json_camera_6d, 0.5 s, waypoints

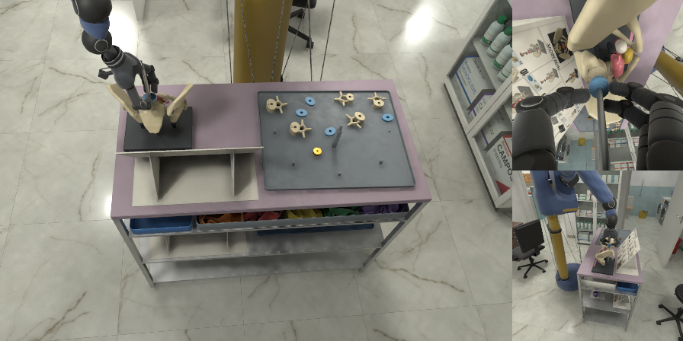R -333 -233 1340, 33 43 84, 4 -89 45, 23, tips 0 -23 159, 15 26 161, -15 19 158. Base. Camera 2159, 6 -50 -86
{"arm": {"position": [-0.333, -0.233, 1.340], "rotation": [-0.942, 0.114, 0.316, 0.042, -0.894, 0.447], "gripper": 0.023, "thumb": [0.000, -0.023, 0.159], "index": [0.015, 0.026, 0.161], "middle": [-0.015, 0.019, 0.158]}, "base": [0.000, 0.000, 0.000]}

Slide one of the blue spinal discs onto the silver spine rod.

{"arm": {"position": [-0.333, -0.224, 1.357], "rotation": [-0.944, 0.110, 0.311, 0.045, -0.891, 0.452], "gripper": 0.008, "thumb": [0.000, -0.019, 0.157], "index": [0.015, 0.019, 0.159], "middle": [-0.015, 0.019, 0.158]}, "base": [0.000, 0.000, 0.000]}
